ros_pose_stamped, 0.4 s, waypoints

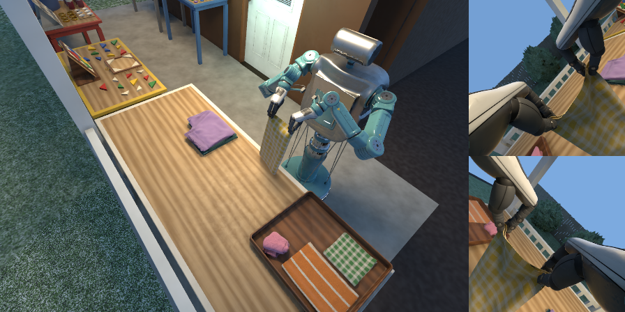R 524 -59 1158, 28 7 -96, 92 25 29, 0, tips 14 38 125, 19 51 126, 4 48 126. L 525 72 1157, 28 -8 -96, -92 25 -29, 0, tips 15 -36 125, 20 -48 125, 4 -46 125. Base. Camera 1271 560 1970, -41 -49 -77, -80 60 4
right_pose: {position: {x: 0.5243, y: -0.0593, z: 1.1585}, orientation: {x: 0.600, y: 0.787, z: 0.114, w: 0.089}}
right_gripper: {position: 0.0000}
right_thumb: {thumb_x: 0.0141, thumb_y: 0.0380, thumb_z: 0.1248}
right_index: {index_x: 0.0188, index_y: 0.0513, index_z: 0.1256}
right_middle: {middle_x: 0.0042, middle_y: 0.0484, middle_z: 0.1260}
left_pose: {position: {x: 0.5254, y: 0.0717, z: 1.1575}, orientation: {x: -0.600, y: 0.786, z: -0.117, w: 0.089}}
left_gripper: {position: 0.0000}
left_thumb: {thumb_x: 0.0146, thumb_y: -0.0359, thumb_z: 0.1248}
left_index: {index_x: 0.0197, index_y: -0.0483, index_z: 0.1249}
left_middle: {middle_x: 0.0036, middle_y: -0.0460, middle_z: 0.1251}
base: {forward: 0.0000, left: 0.0000, turn_left: 0.000}

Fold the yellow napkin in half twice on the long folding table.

right_pose: {position: {x: 0.4702, y: -0.0593, z: 1.1670}, orientation: {x: 0.601, y: 0.788, z: 0.105, w: 0.079}}
right_thumb: {thumb_x: 0.0173, thumb_y: 0.0569, thumb_z: 0.1176}
right_index: {index_x: 0.0194, index_y: 0.0374, index_z: 0.1197}
right_middle: {middle_x: 0.0048, middle_y: 0.0413, middle_z: 0.1222}
left_pose: {position: {x: 0.4739, y: 0.0722, z: 1.1668}, orientation: {x: -0.601, y: 0.788, z: -0.107, w: 0.083}}
left_thumb: {thumb_x: 0.0163, thumb_y: -0.0539, thumb_z: 0.1188}
left_index: {index_x: 0.0197, index_y: -0.0370, index_z: 0.1199}
left_middle: {middle_x: 0.0044, middle_y: -0.0412, middle_z: 0.1223}
base: {forward: 0.0001, left: 0.0000, turn_left: 0.000}
